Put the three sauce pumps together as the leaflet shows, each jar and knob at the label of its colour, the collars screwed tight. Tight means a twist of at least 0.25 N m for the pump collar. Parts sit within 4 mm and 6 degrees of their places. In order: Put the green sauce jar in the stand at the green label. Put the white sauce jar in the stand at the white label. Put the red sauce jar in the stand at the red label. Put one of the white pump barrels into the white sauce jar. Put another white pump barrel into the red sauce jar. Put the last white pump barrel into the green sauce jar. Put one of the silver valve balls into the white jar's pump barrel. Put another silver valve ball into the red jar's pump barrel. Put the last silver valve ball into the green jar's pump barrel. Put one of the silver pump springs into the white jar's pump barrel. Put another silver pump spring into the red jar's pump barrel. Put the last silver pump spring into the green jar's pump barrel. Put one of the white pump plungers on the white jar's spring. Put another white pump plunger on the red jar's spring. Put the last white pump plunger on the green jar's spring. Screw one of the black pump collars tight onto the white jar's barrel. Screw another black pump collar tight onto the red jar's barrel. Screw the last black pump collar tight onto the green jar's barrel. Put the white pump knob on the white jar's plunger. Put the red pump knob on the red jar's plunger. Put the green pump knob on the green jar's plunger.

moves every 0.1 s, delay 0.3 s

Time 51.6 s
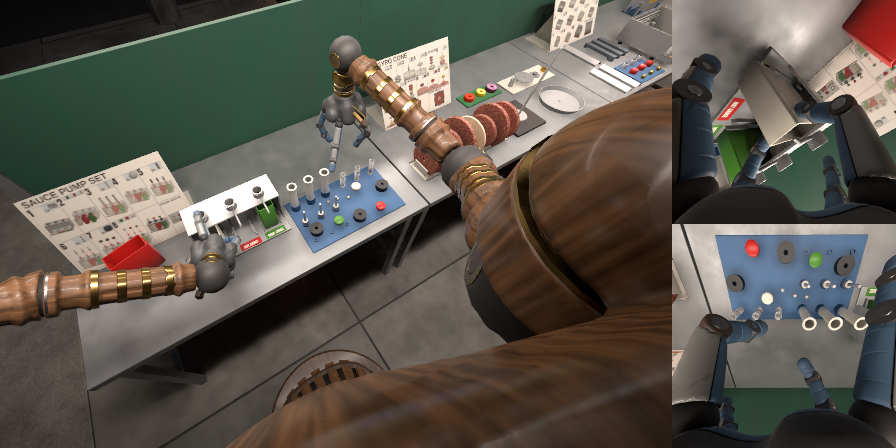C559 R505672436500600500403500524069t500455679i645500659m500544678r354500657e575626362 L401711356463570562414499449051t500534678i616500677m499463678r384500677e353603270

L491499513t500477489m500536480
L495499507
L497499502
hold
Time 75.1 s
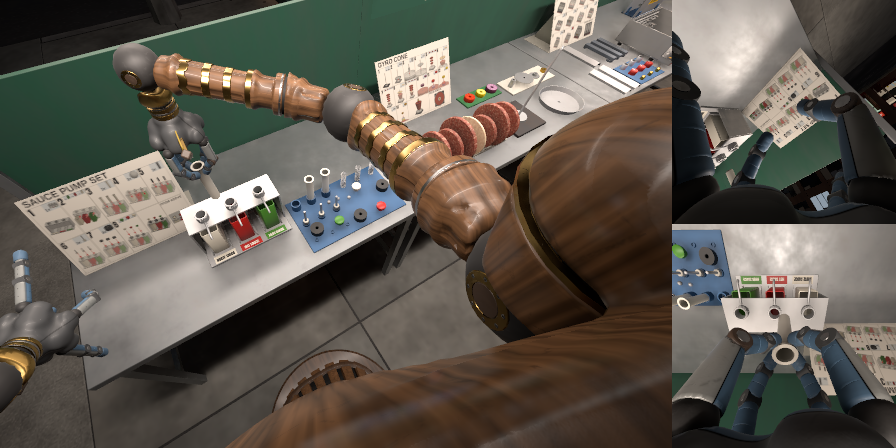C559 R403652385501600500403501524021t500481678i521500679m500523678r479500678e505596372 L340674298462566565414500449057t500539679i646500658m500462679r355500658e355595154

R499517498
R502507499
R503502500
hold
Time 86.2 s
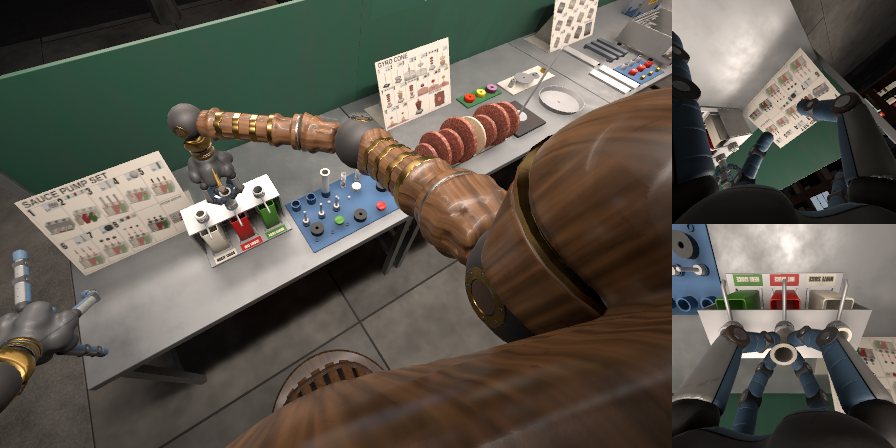C559 R412687391500600500403500524021t500479677i521500677m500520678r480500678e514611369 L340674298462566565414500449057t500539679i646500658m500462679r355500658e355595154

Rt500498499i502500499m500503500r498500499
Rt500494500i506500500m500508501r493500500
Rt500488501i513500501m500516502r485500500
Rt500491501m500519503r488500501
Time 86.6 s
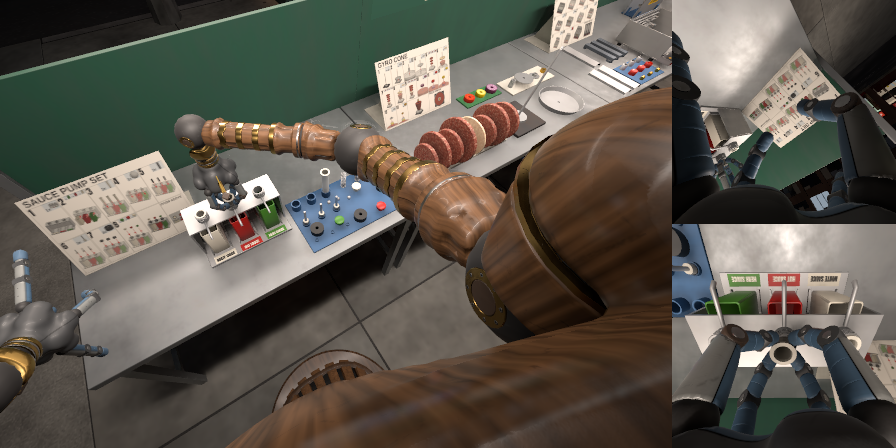C559 R412695392499600501403499524025t500476677i523499678m500521677r478499678e514615367 L340673298462566565414500449057t500539679i646500658m500462679r355500658e354595154

Rt500494501m500520504
Ri503501501m500506502
R505492501m500498500
R510482504
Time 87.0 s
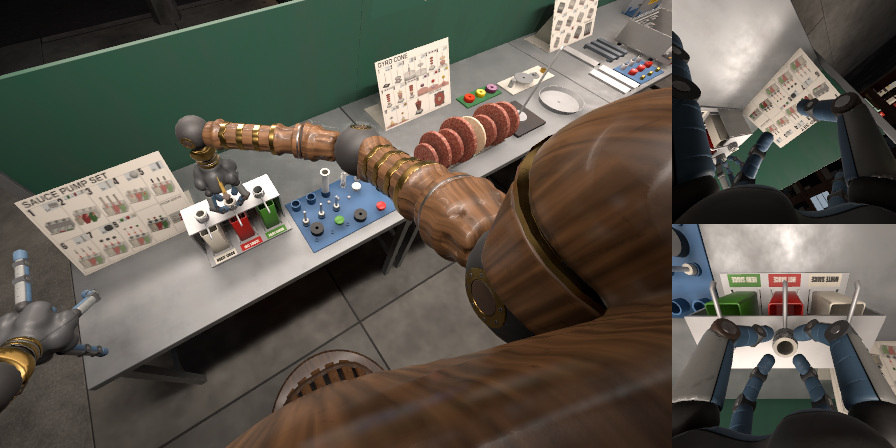C559 R412695391500600500403500524050t500466678i534499678m500536678r465499678e514615367 L340674298462566565414500449057t500539679i646500658m500462679r355500658e354595154

R522482510t500499500i501500500r499501500e516494509
R537491518e529498510
R546499523r499500500e535502508
R547502524e534503506
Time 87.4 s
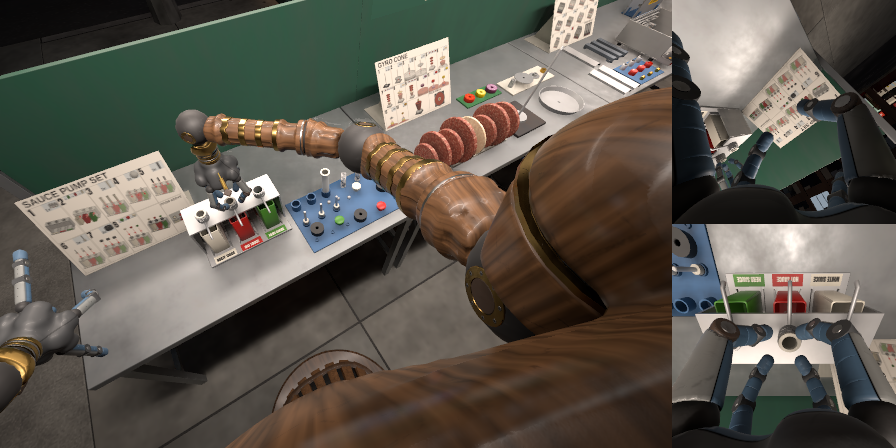C559 R414692392500600501403500524053t500464679i536500679m500538679r464499679e516614368 L340674298462566565414500449057t500539679i646500658m500462679r355500658e355595154

R546501523e533502505
R545500523
R546501523
R548502524
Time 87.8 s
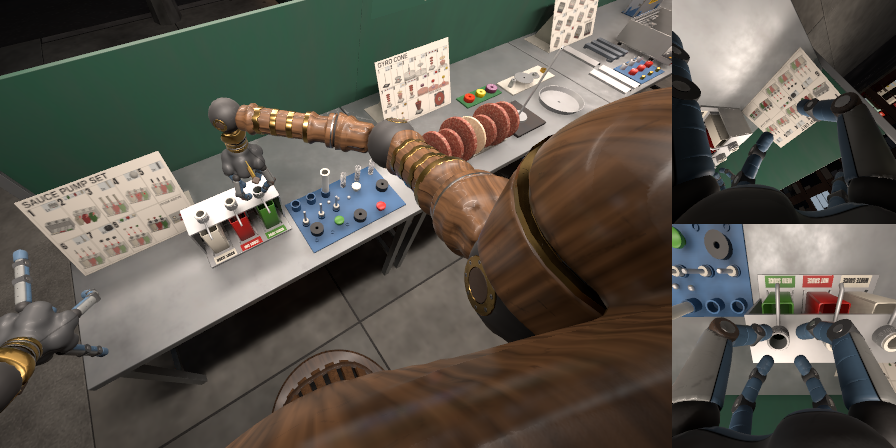C559 R434690403499600501403499524053t500464679i537500679m500537679r463500679e532615372 L340673298462566565414500449057t500539679i646500658m500462679r355500658e354595154

R549502524e531498501
R548502523
R547501524
R546502524
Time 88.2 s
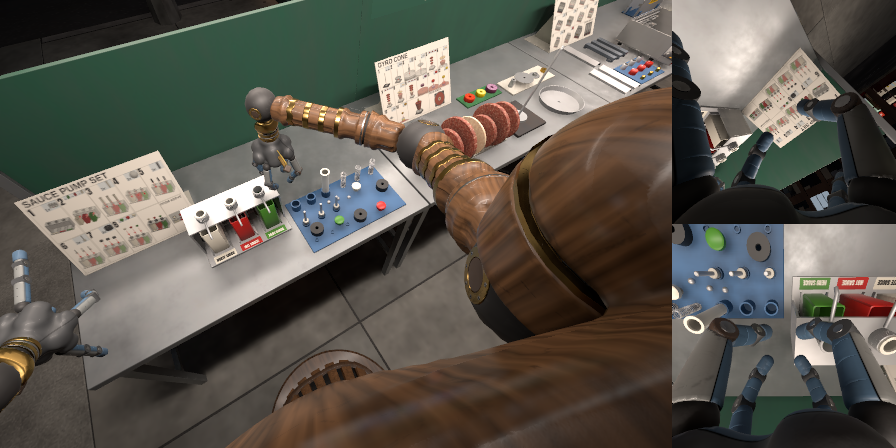C559 R454691414499600501403499524053t500464679i537500679m500537679r463500679e549617372 L340673298462566565414500449057t500539679i646500658m500462679r355500658e354595154

R546502524e524495499
R547502523
R540506519
R525515512
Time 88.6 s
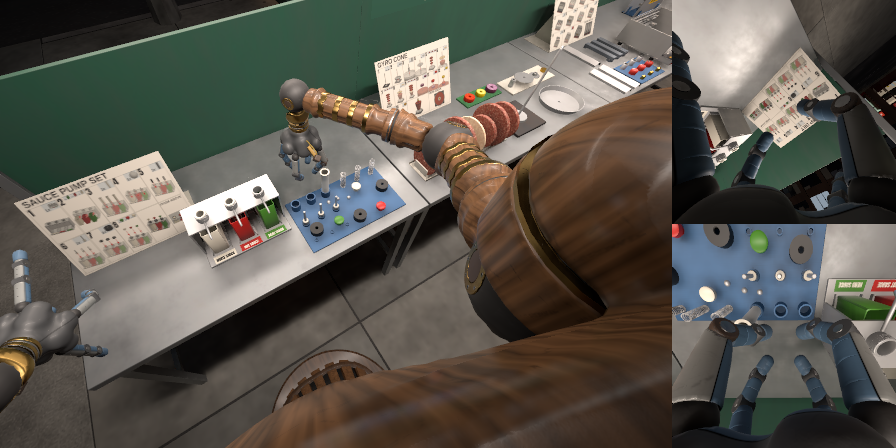C559 R474692425499600500403499524053t500464679i537500679m500537679r463500679e563617371 L340673298462566565414500449057t500539679i646500658m500462679r355500658e354595154

R512516505
R504508501500499499500
hold
R500499499
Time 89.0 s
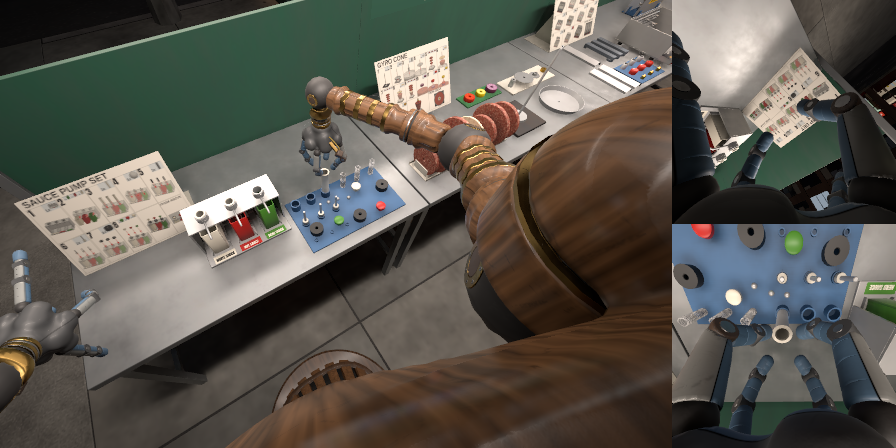C559 R488697432499600500403499524053t500464679i537500679m500537679r463500679e571617369 L340673298462566565414500449057t500539679i646500658m500462679r355500658e354595154

hold
hold
R501509497
R501519496500501501500t500503500i497500500m500498500r503500500
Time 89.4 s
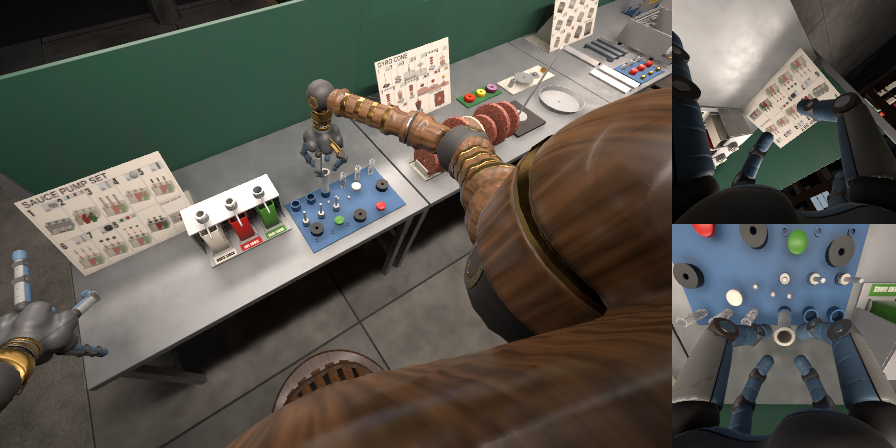C559 R489698433500600500403500523053t500464679i537500679m500537679r463500679e572617369 L340673298462566565414500449057t500539679i646500658m500462679r355500658e354595154

R501524497t500505500i495500500m500495500r505500500e494508497
R501524499i495500500
R501515499t500505500i495500500m500495500r505500500
Rt500505500i495500500m500495500r505500500
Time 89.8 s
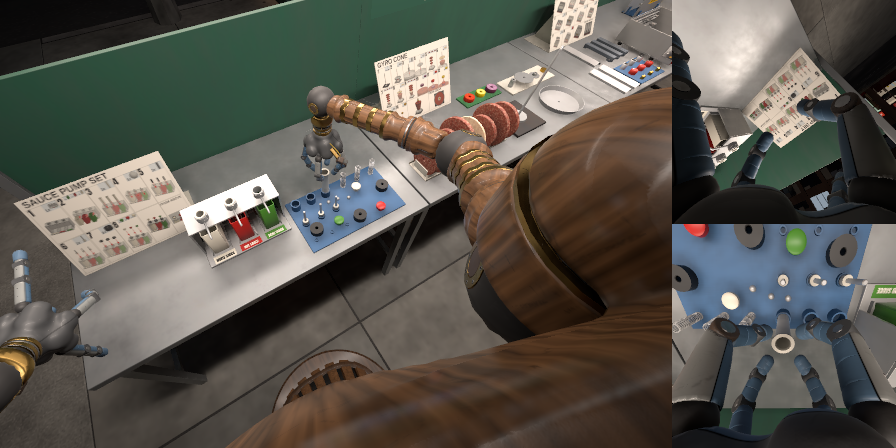C559 R489704432500600500403500524051t500465679i536500679m500536679r464500679e571620368 L340673298462566565414500449057t500539679i646500658m500462679r355500658e354595154

Rt500505500i495500500m500495500r505500500
Rt500505500i494500500m500495500r505500500
Rt500505500i494500500m500495500r505500500
Rt500505500i494500500m500495500r505500500
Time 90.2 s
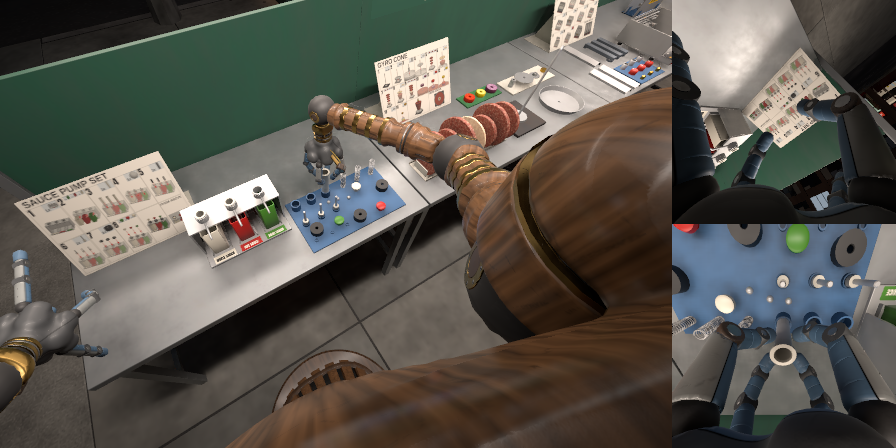C559 R489710432500600500403500524040t500471679i530500679m500531679r470500679e570622367 L340674298462566565414500449057t500539679i646500658m500462679r355500658e354595153

Rt500505500i494500500m500495500r505500500
Rt500505500i494500500m500495500r505500500
R501497499t500501500i494500500m500497500r503500500
R501487499t500503498i495500497m500495497r505500497
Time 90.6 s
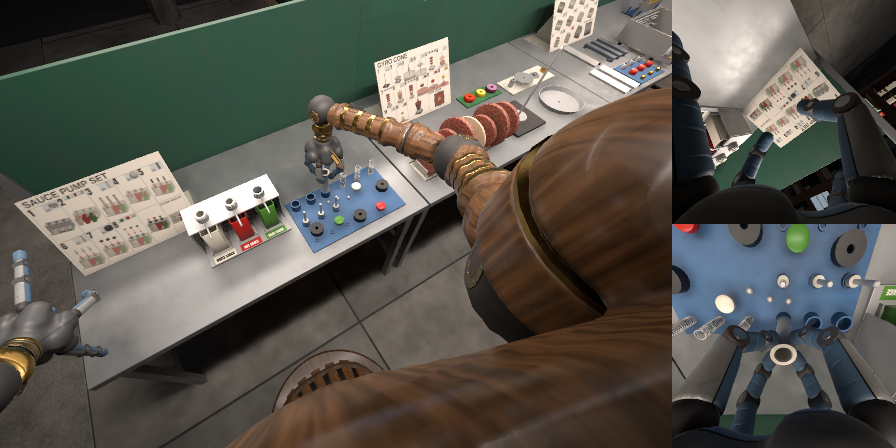C559 R489709432500600500403500524028t500477679i524500679m500525679r475500679e570622367 L340674298462566565414500449057t500539679i646500658m500462679r355500658e354595154

R501475499t500507496i490500493m500489494r511500494
R500464498t500511494i485500490m500485491r516500491
R496458495e502483510
R486458492e495481512
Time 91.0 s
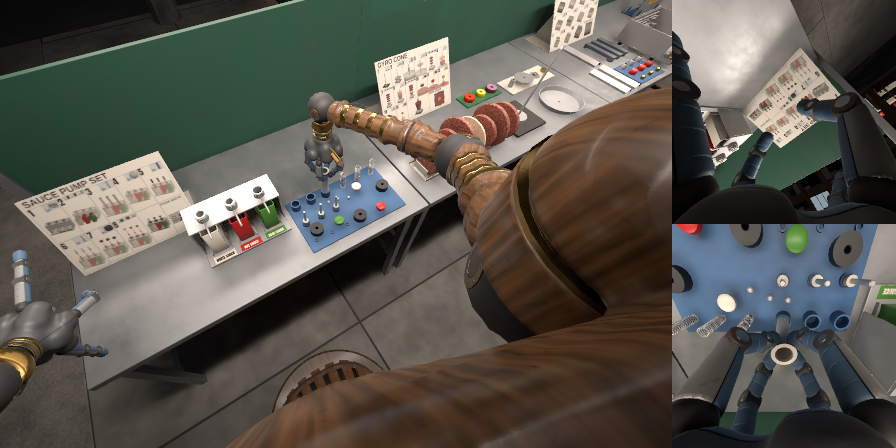C559 R489705432499600500403499524023t500479679i520500680m500522679r478500679e571621367 L340674298462566565414500449057t500539679i646500658m500462679r355500658e354595154

R475462488m500486493
R466469483i486500493
R462476480
R460478480e471490510
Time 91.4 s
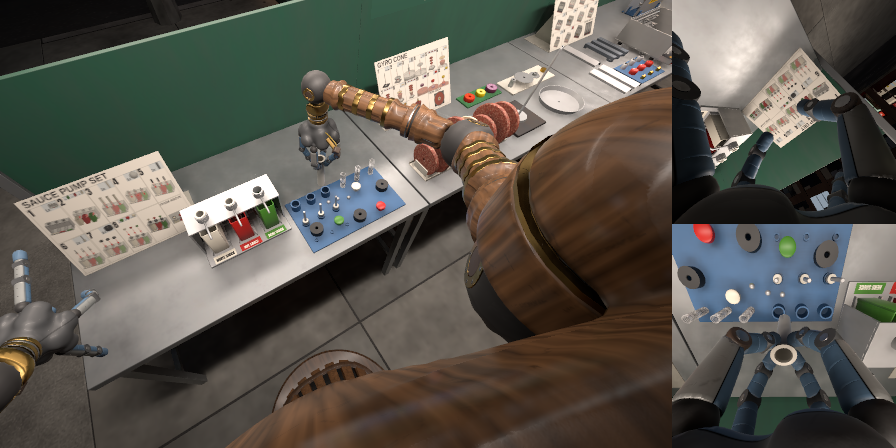C559 R484688429499600501403499524021t500480679i520500678m500521678r478500679e572614370 L340673298462566565414500449057t500539679i646500658m500462679r355500658e354595154

R461478480
R461478480
R461477480
R460476480500500500500e464487507
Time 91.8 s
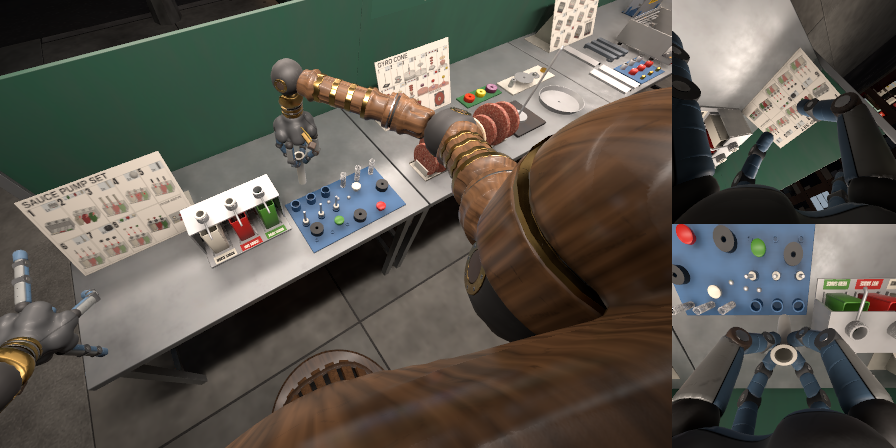C559 R469678422500600500403500524021t500480679i520500679m500521678r478500679e563610374 L340674298462566565414500449057t500539679i646500658m500462679r355500658e354595154

R460476480e463485507
R461477480e464487504
R464480482e466489502
R473492486e473494500
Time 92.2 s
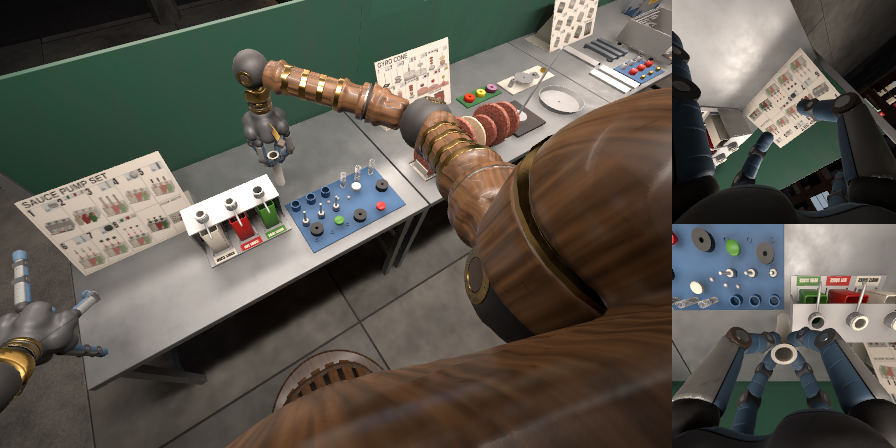C559 R451668413500600500403500524021t500480679i520500679m500521678r478500679e549606377 L340674298462566565414500449057t500539679i646500658m500462679r355500658e354595154

R484504490
R493506495
R500504499
R502502500
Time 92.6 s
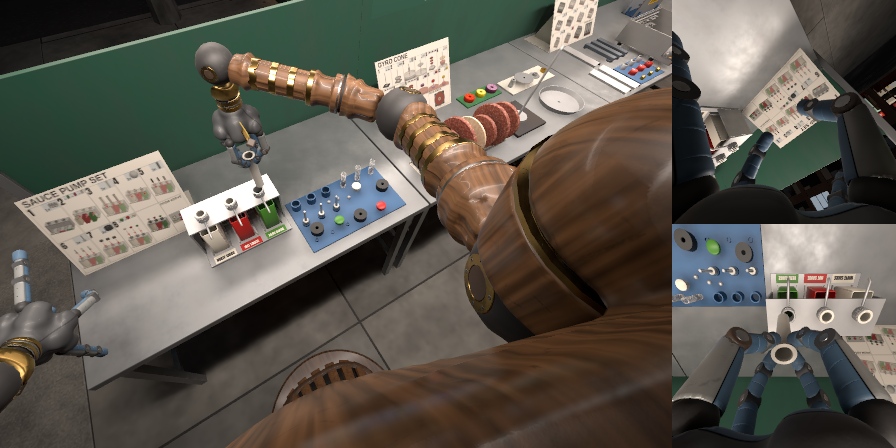C559 R434661405500600500403500524021t500480679i520500679m500521678r478500679e536601378 L340673298462566565414500449057t500539679i646500658m500462679r355500658e355595154

R502501500
hold
hold
hold
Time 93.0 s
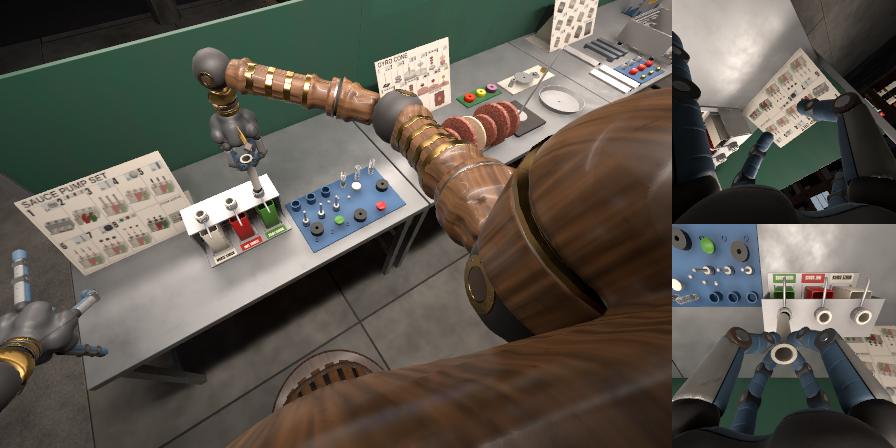C559 R433663404500600500403500524021t500480679i520500679m500521678r478500679e534602377 L340673298462566565414500449057t500539679i646500658m500462679r355500658e354595154

hold
R500500499t500512493i483500491m500483491r518500490
R499502499t500518489i474500484m500475485r527500484
R499510499t500519489i473500483m500473484r528500483
R501519499t500519489
R502529499i473499483r528500483
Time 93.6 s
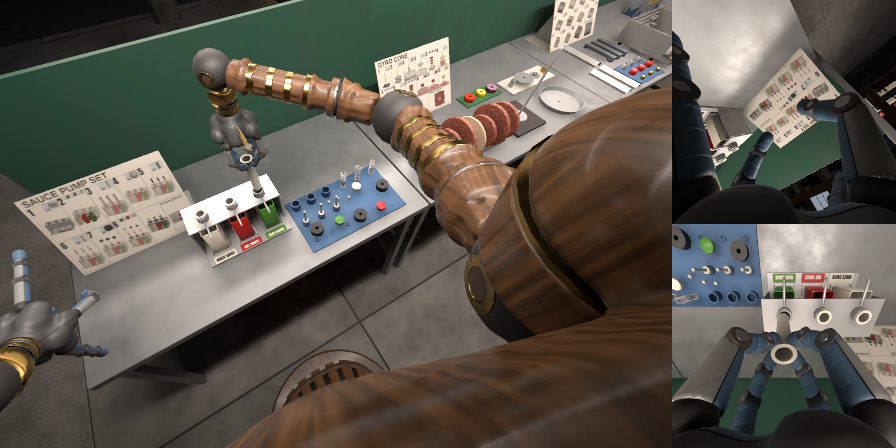C559 R433663404500600500403500524021t500480679i520500679m500521678r478500679e534602377 L340673298462566565414500449057t500539679i646500658m500462679r355500658e354595154

R503537500
R502544499e496516492
R502545499t500514492i479500488m499479488r521500488
R503538499t500505498i493500497m500493497r508500497
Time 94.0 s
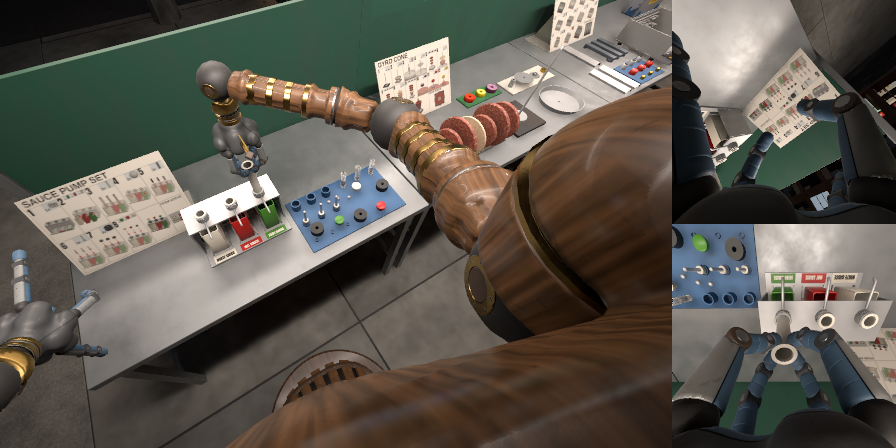C559 R432672404500600500403500524020t500481678i519500678m500521678r479500678e533607376 L340673298462566565414500449057t500539679i646500658m500462679r355500658e354595154

R503528498t500499500i501500500m500501500r499500500
R502514498t500499500i501500500m500501500r499500500
Rt500499499i501500499m500501499r499500499
Rt500498499i502500499m500502499r498500499
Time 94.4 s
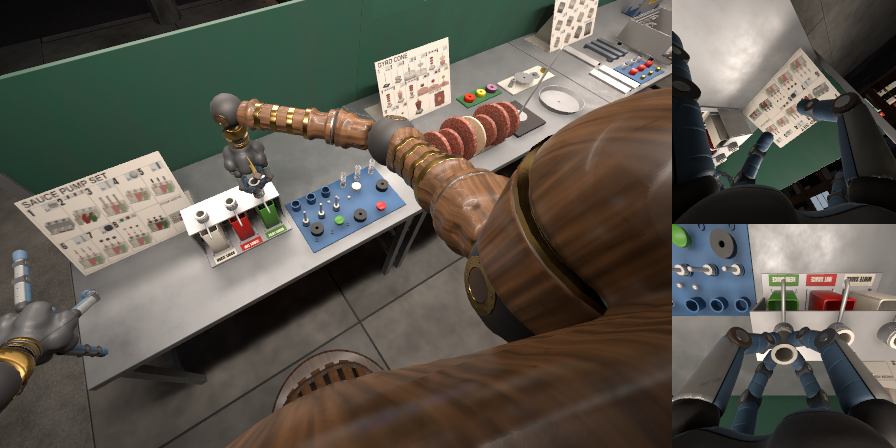C559 R433691404500600500403500524021t500480678i520500679m500522678r479500679e532614372 L340673298462566565414500449057t500539679i646500658m500462679r355500658e354595154

Rt500494500i507500500m500505500r494500500
Rt500486500i514500500m500512500r487500500
Rt500488501m500512501r483500501
Rm500508500r490500500
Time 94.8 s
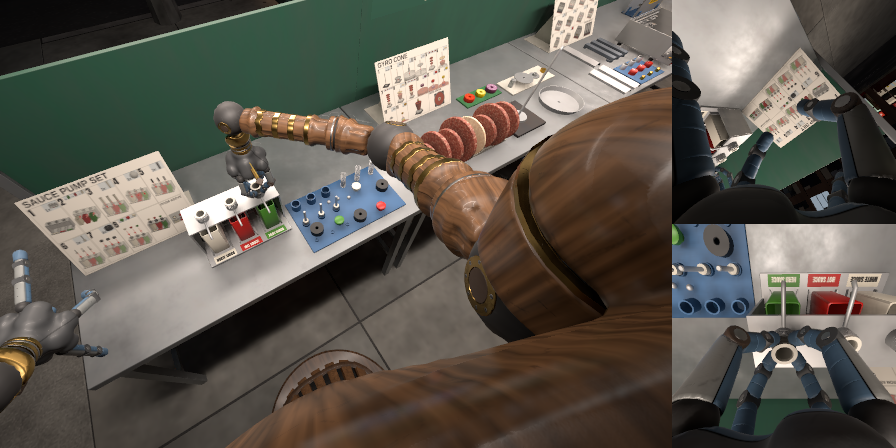C559 R433695404500600500403500524026t500478678i522500678m500524678r477500678e532616371 L340673298462566565414500449057t500539679i646500658m500462679r355500658e354595154

Rr497500501
Rr502500500
hold
hold
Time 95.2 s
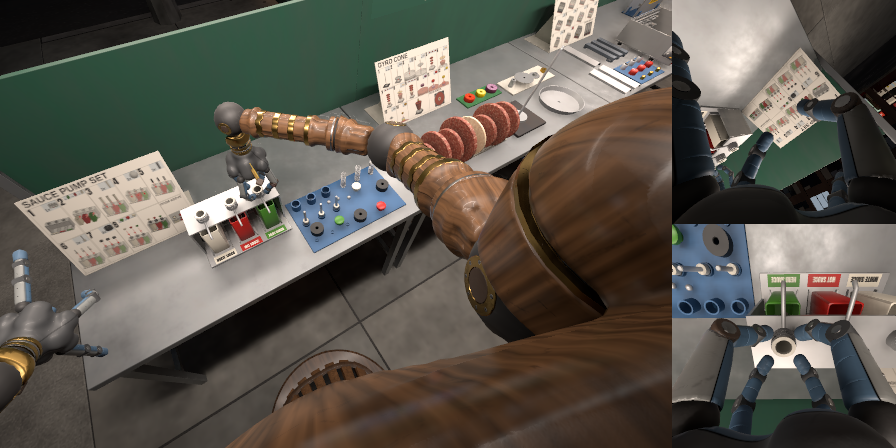C559 R433695404500600500403500524051t500465679i535500678m500536679r462500678e532616371 L340673298462566565414500449057t500539679i646500658m500462679r355500658e354595154

Rr501500500
hold
R503496500
R508489501
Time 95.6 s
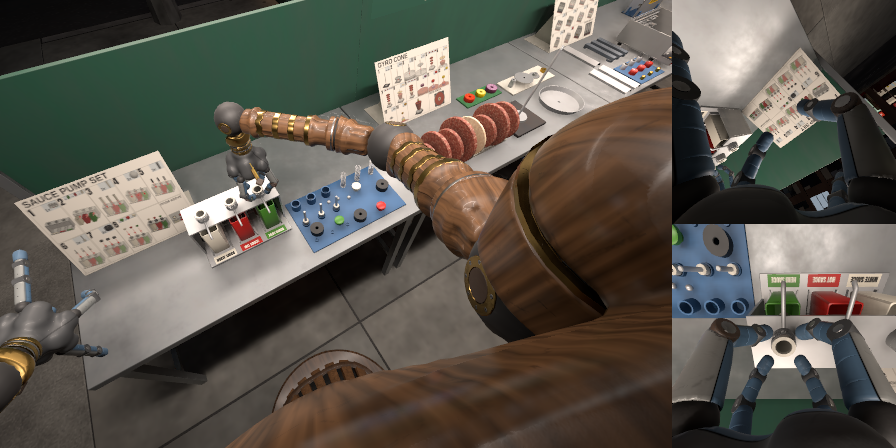C559 R433695404500600500403500524052t500465679i536500678m500536678r464500678e532616371 L340673298462566565414500449057t500539679i646500658m500462679r355500658e354595154

R513485503500501500500t500504500i497500500m500497500r503500500
R516490504500504500500t500505500i491500500m500492500r509500500
R518499504500506500500t500505500i490500500m500489500r510500500e511500501
R524505506500508500500t500505500i495500500m500496500r505500500e516503500
R533508510500510500500t500505500i496500500m500495500r504500500e523507498
